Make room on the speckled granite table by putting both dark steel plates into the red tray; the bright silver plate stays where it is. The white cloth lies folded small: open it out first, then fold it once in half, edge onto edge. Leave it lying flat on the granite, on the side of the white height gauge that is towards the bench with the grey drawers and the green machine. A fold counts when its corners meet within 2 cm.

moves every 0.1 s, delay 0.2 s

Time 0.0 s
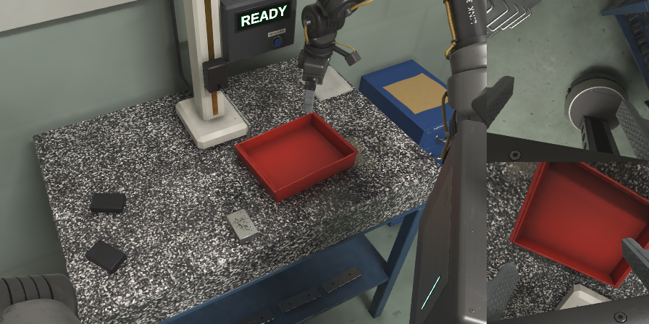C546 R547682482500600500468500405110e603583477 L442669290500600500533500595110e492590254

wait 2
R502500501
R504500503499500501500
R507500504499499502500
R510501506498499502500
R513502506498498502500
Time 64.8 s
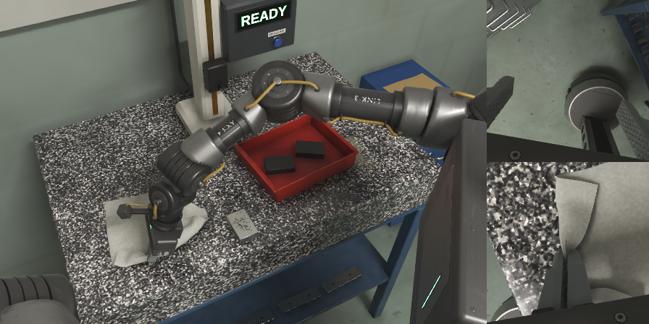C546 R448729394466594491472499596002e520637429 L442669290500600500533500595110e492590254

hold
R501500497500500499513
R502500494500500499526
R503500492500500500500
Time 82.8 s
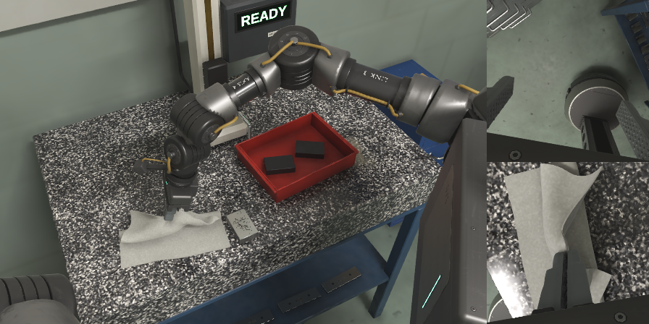C546 R457715416470595493477500597002e528631448 L442669290500600500533500595110e492590254

R493496531
R493503528500500501500
R495506522
R497505514
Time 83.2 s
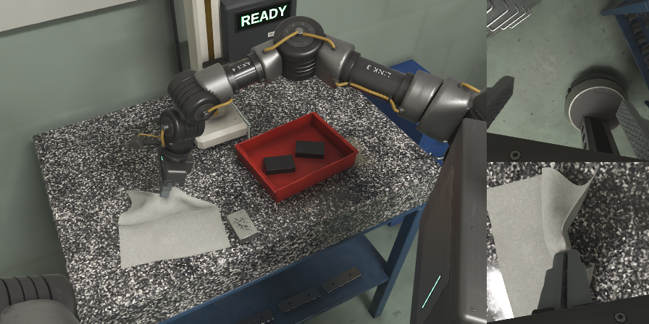C546 R454711428470595493477500597002e531628451 L442669290500600500533500595110e492590254

R499502506
hold
hold
hold
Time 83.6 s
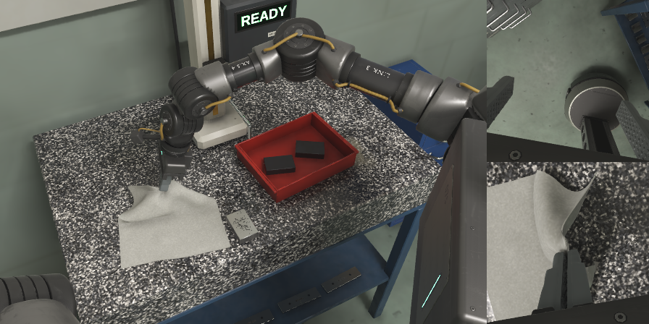C546 R453712433470595493477500597002e531629453 L442669290500600500533500595110e492590254

hold
hold
hold
hold
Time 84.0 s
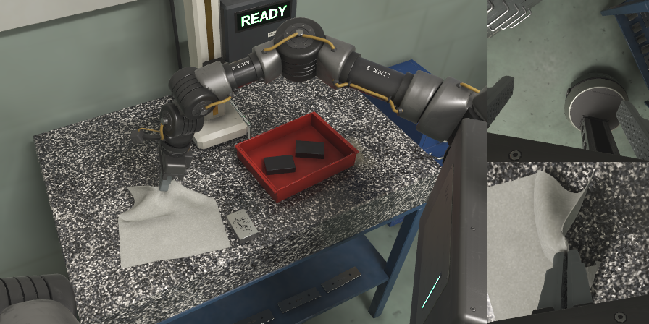C546 R453712433470595493477500597002e531629453 L442669290500600500533500595110e492590254

hold
hold
hold
hold
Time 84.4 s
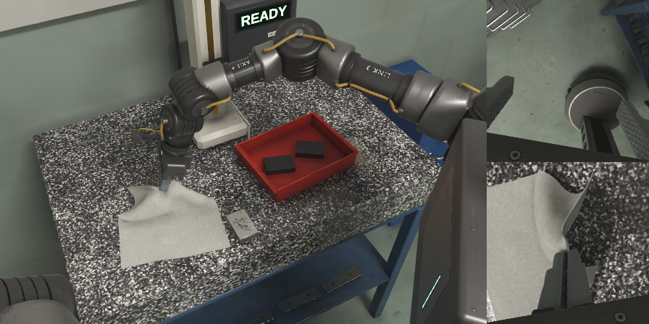C546 R453712433470595493477500597002e531629453 L442669290500600500533500595110e492590254

hold
hold
hold
R502498491
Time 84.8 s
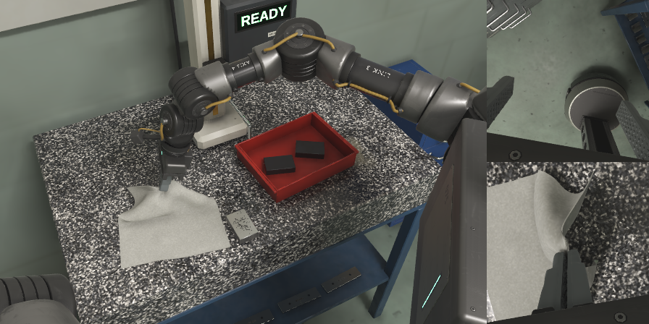C546 R453712433470595493477500597002e531629453 L442669290500600500533500595110e492590254

R504498482
R507503472500501499500e496496492
R508511466e494502490
R508520467
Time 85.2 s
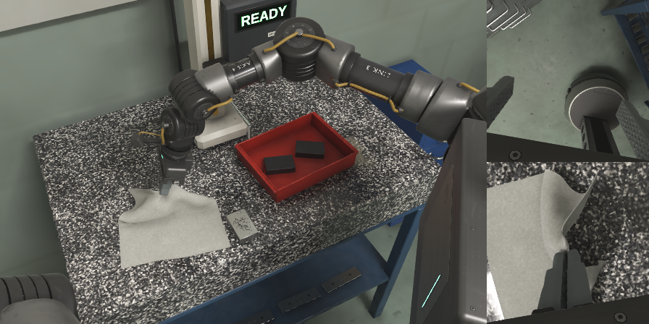C546 R454712428470595493478500597002e531629453 L442669290500600500533500595110e492590254

R507527472
R505528479
R503526485
R503520491
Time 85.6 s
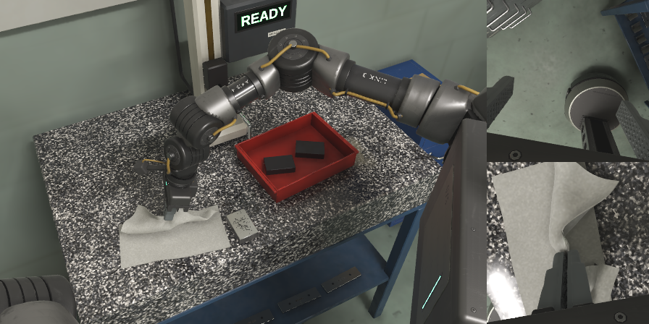C546 R457721415471595493478500598002e528632448 L442669290500600500533500595110e492590254

R502513495
hold
R500502499
hold
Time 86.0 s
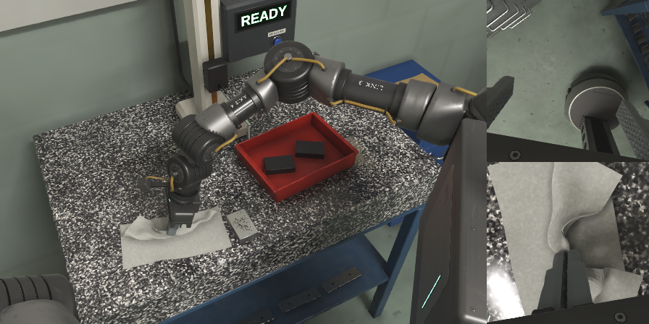C546 R457728412470595493478500598002e527638446 L442669290500600500533500595110e492590254

hold
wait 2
R503500497
R505500495
R504500496
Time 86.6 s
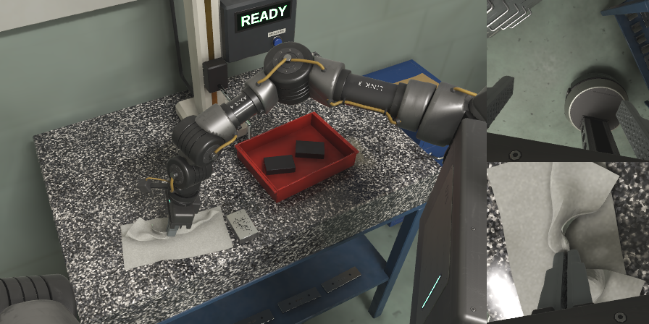C546 R457729412470595493478500598002e527639446 L442669290500600500533500595110e492590254

R502500498500500500511
R501500498
R501500496500500500524
R501500495
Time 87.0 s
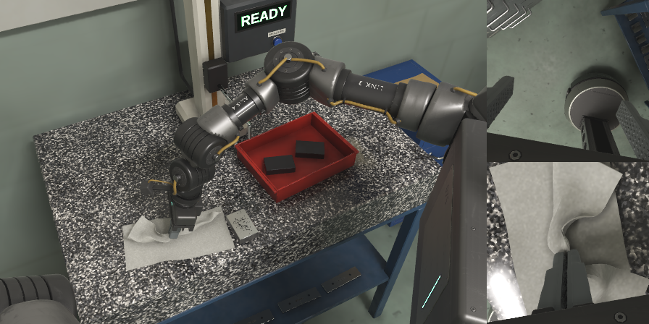C546 R459729410470595493479500598006e527639446 L442669290500600500533500595110e492590254

R501500495
R501500497
R501499499
R501493500
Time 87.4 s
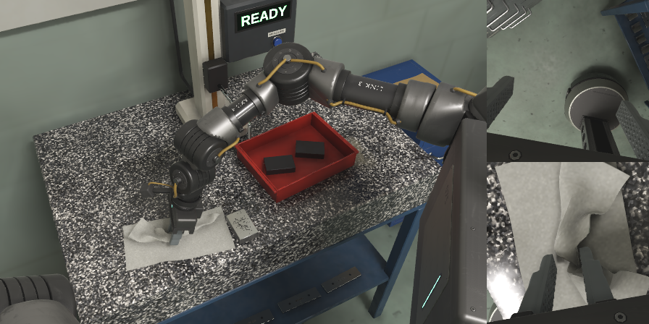C546 R459729408470595493479500598026e526639445 L442669290500600500533500595110e492590254

R500485501
R500477503500499500500
R500475505500497500500
R500481506500491500500
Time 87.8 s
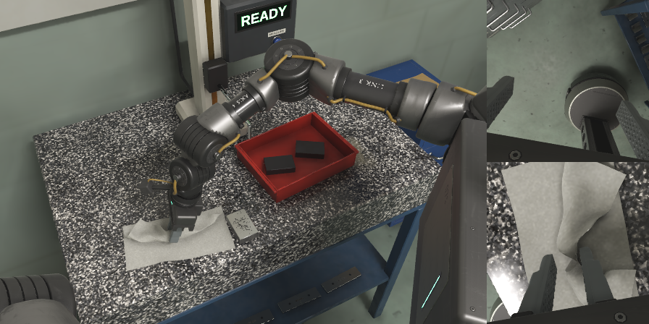C546 R459725408470595493478500598026e527637446 L442669290500600500533500595110e492590254

R500490505500486499497
R500495505501483499500
R500496505501482499500
R500496506501482499500
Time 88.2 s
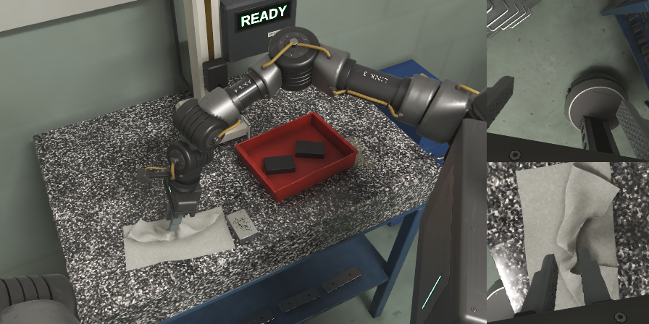C546 R459718410472595490467500594023e528631448 L442669290500600500533500595110e492590254

R501496506500482499500
R501496507500482500500
R500496507501482500497
R500497508501482499500
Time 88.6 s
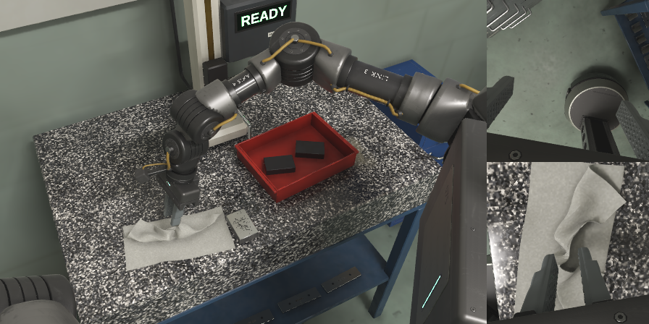C546 R459717413476596484443500582023e529629449 L442669290500600500533500595110e492590254

R501497507501482499500
R500497507501482499500
R500496507500483499500
R501497507500486499500
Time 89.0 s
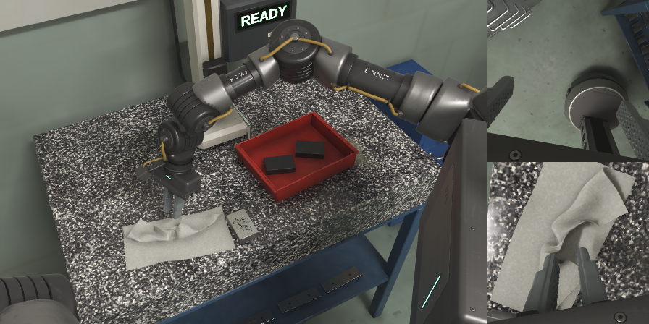C546 R460715416483596479421499562020e529627448 L442669290500600500533500595110e492590254

R501498505500490500500
R500500502501495500500
hold
R501500500500500500500
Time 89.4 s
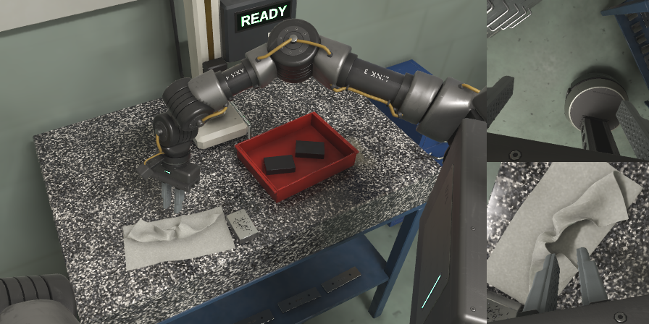C546 R460714419487596477411500546020e528626446 L442669290500600500533500595110e492590254

hold
hold
R497512503499505499492
R495525505499509497489
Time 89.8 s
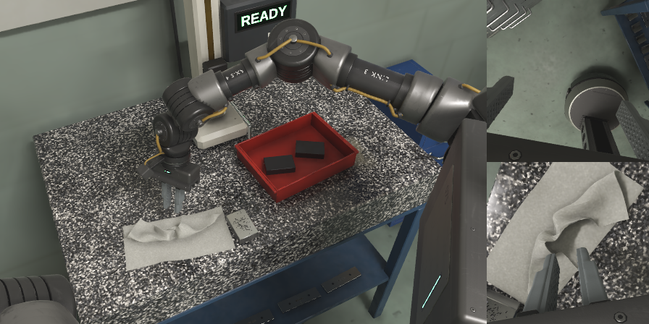C546 R460714419488597477411500546020e528625446 L442669290500600500533500595110e492590254

R495532505499510497500
R497531503499508498500
R500526501499505499500
R501518500
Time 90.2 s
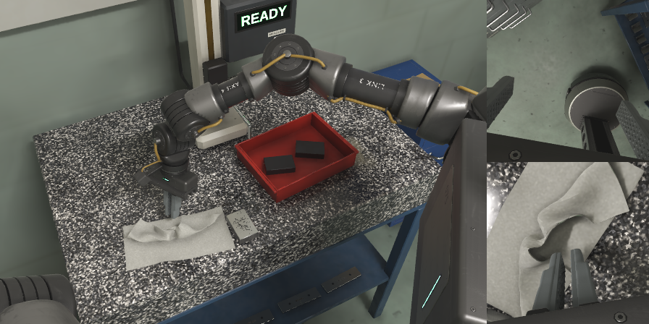C546 R458722420488597477416503554009e526632444 L442669290500600500533500595110e492590254

R501511500
R501507499
hold
R500501500500500500497
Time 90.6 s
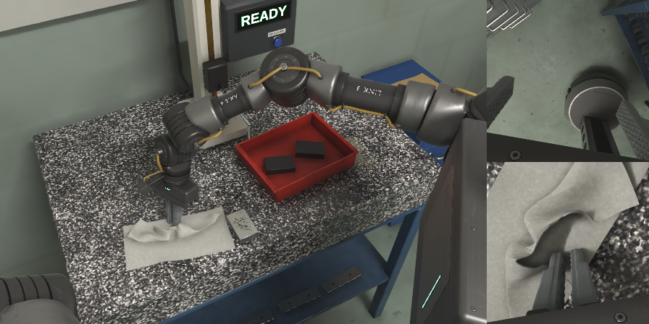C546 R458731420488596476419505558009e525639443 L442669290500600500533500595110e492590254

hold
hold
R500501500500500500508
hold
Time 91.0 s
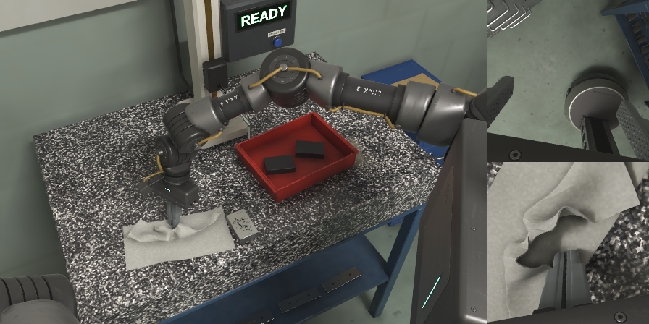C546 R458732420488596477419504558001e525639443 L442669290500600500533500595110e492590254

hold
hold
hold
R503501498500500500516
R506500496500500500532
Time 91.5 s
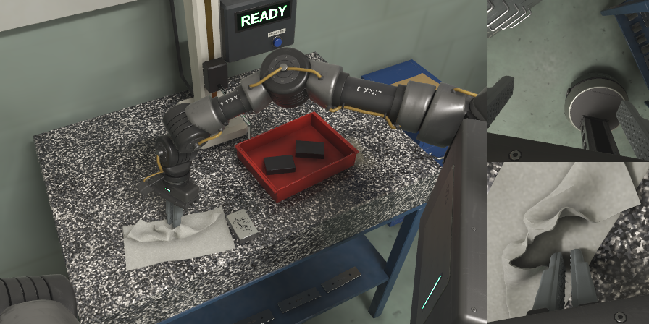C546 R458732420488597477419504558008e525639443 L442669290500600500533500595110e492590254

R508501495
R508501495500500500519
R508501495
R508501495500500500518
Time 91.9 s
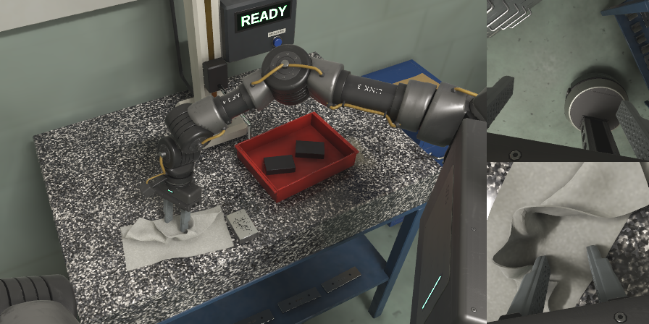C546 R460731419488597477419504558040e526638445 L442669290500600500533500595110e492590254

R509500494
R508501494500500499518
R508500495
R508500495499500500518
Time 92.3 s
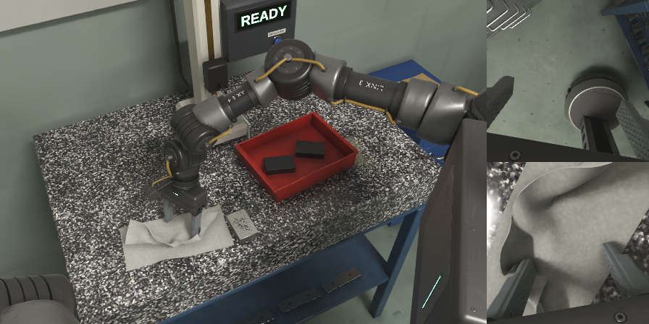C546 R463731417488597477419503558072e527637448 L442669290500600500533500595110e492590254

R508501495
R508501495
R505501496500499499500
R503500498
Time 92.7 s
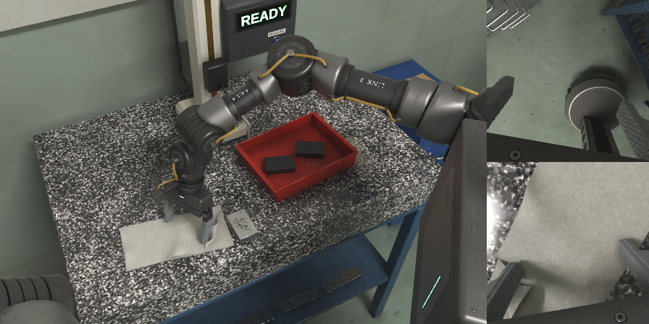C546 R467731414487596477419504558104e529637450 L442669290500600500533500595110e492590254

R503499498500500499500
R506497496
R514496491
R520495486e505490508
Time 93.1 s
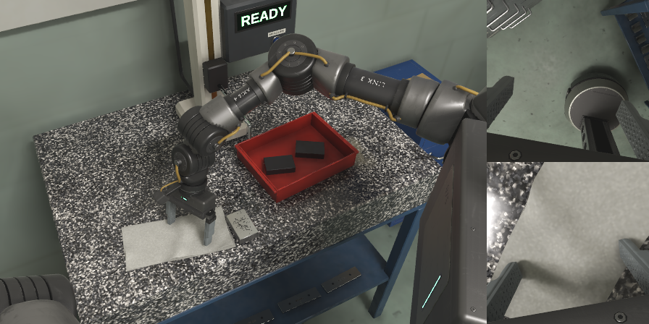C546 R468731413488597477419504558104e529636450 L442669290500600500533500595110e492590254

R518485487e505485506
R510475491500501500479
R494472497500506500500
R479473501501511501460
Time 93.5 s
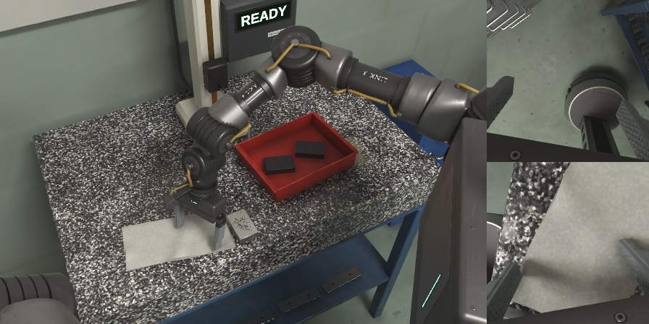C546 R475728408488597477419504558104e531632453 L442669290500600500533500595110e492590254

R468476504502516501460
R464478505502518501460
R469482504501515501470
R479488503501510502500
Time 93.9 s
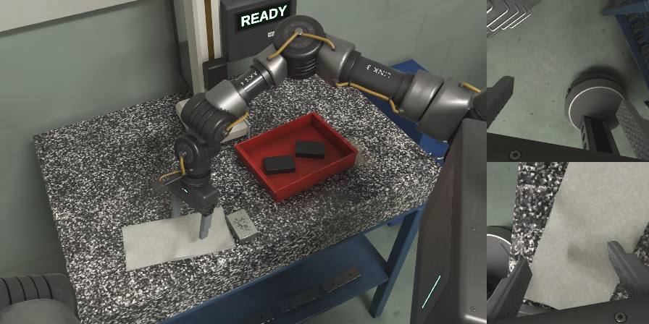C546 R468717409484597480428502569074e530627450 L442669290500600500533500595110e492590254

R490494502501505501500
hold
hold
hold
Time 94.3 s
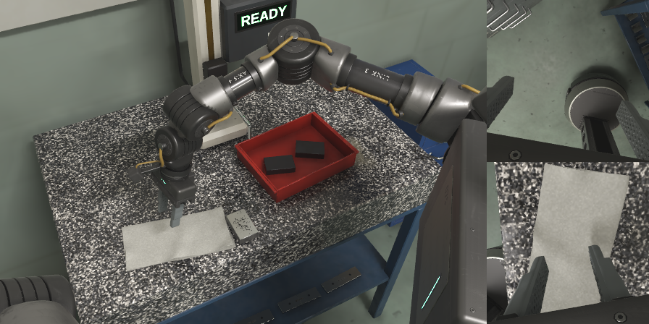C546 R459711410480597484440500580044e527625444 L442669290500600500533500595110e492590254

R504501500500504500507
R509502499500508500521
R515502498500511501500
R519502498500514501529
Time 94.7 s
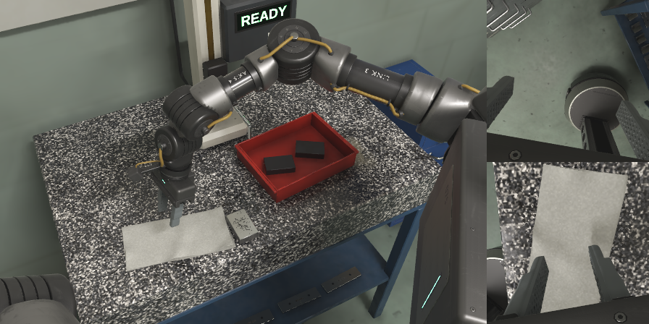C546 R459711410479597485442500581044e527625445 L442669290500600500533500595110e492590254

R521502498500516500500
R519502497500515500507
R515502498500512500500
R510502499500508500500
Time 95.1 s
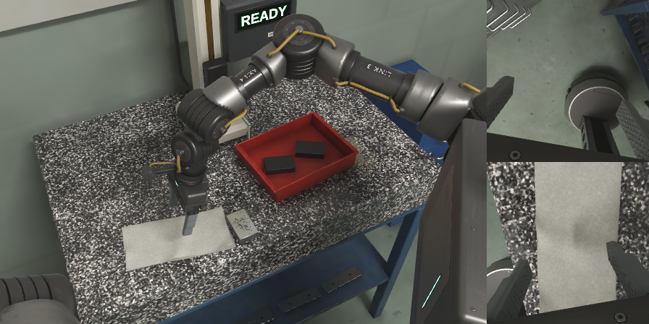C546 R466712409476596489459500591080e530625450 L442669290500600500533500595110e492590254

R506501500500504500500
hold
hold
hold
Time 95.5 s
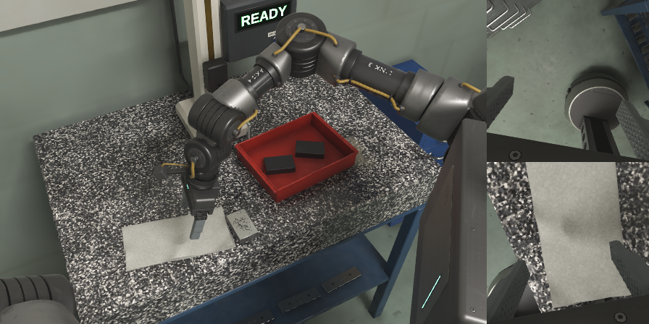C546 R471713408474596493471500596086e531626452 L442669290500600500533500595110e492590254

R489508501500501500491
R478517503500502500479
R470524504500503500500
R467527504499503500477
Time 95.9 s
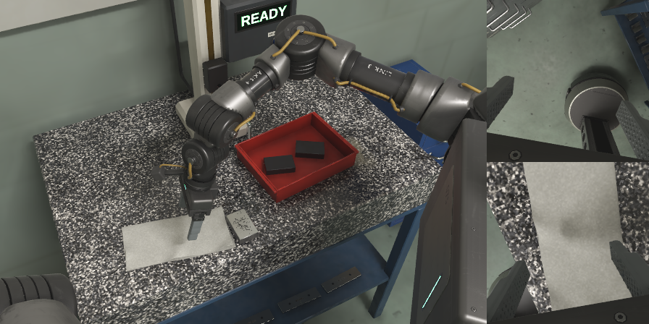C546 R469714409474596493472500596086e531627451 L442669290500600500533500595110e492590254

R470526503499503501500
R477523503
R487518501
R496514500
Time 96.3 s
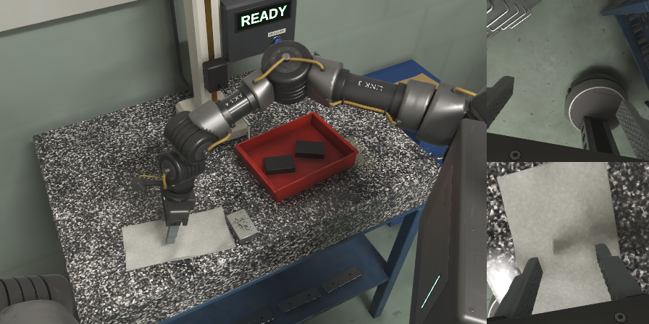C546 R456725410475596493476501597058e525636443 L441669290500600500533500595110e492590254

R499510500
R500507501
R500503500
R500501500500501500500
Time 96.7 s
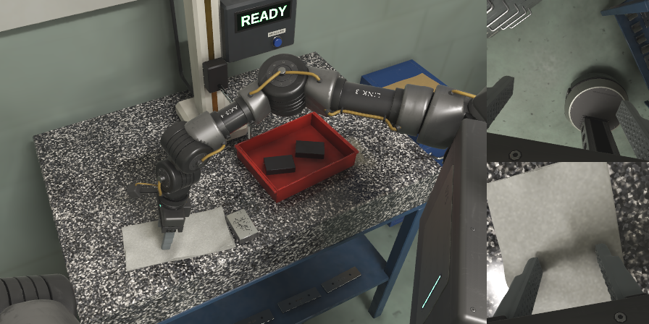C546 R453731411474596493476501597058e523641439 L442669290500600500533500595110e492590254

R500502500
hold
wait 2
R496501500
R491501500
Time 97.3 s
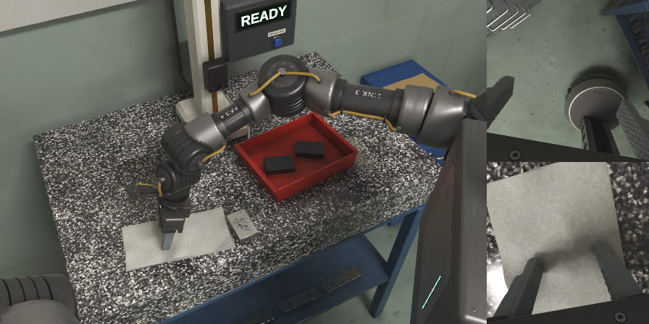C546 R453731411473596493477500597058e523641439 L442669290500600500533500595110e492590254

R485501500
R482501501
R481502501501499501500
R481502501
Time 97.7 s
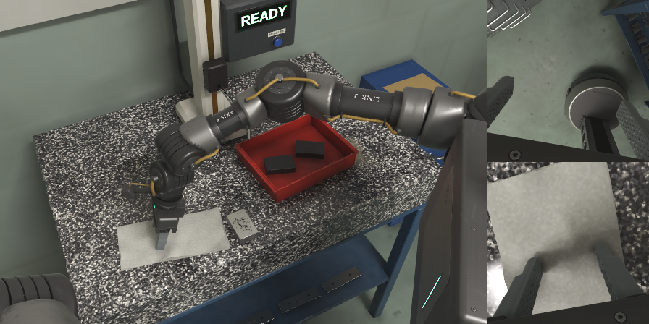C546 R449731411474596493477501597058e522642435 L442669290500600500533500595110e492590254

R484502500
R489501500
R494496500
R498489500500500500503
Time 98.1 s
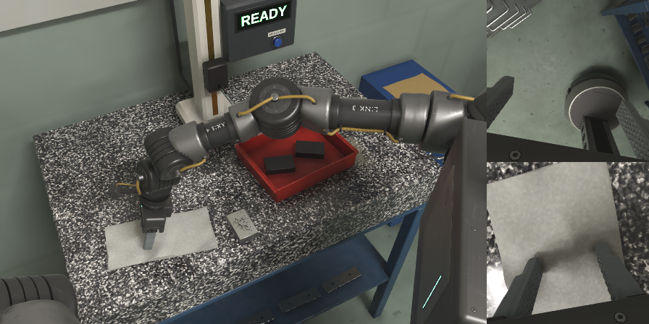C546 R442731411473596494476500597058e519645425 L442669290500600500533500595110e492590254

R503478501500501501500
R508470501500501501514
R517464501500502501500
R524462501500503501511
